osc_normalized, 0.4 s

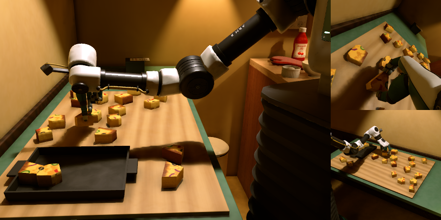R 482 -543 74, 0 0 -100, -26 -97 0, 50, tips 15 13 124, 24 79 125, 7 78 125, -10 40 61, -21 40 55. Base. Camera 613 406 439, -37 -86 -36, -92 39 1

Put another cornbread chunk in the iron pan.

[0.214, 0.297, 0.101, 0.004, -0.006, 0.528, 0.25, 0.000, 0.000, 0.000, 0.000, 0.000, 0.000, 0.000, 0.000, 0.000, 0.001, 0.005, -0.024, -0.002, 0.008, -0.016, 0.000, 0.000, 0.000]
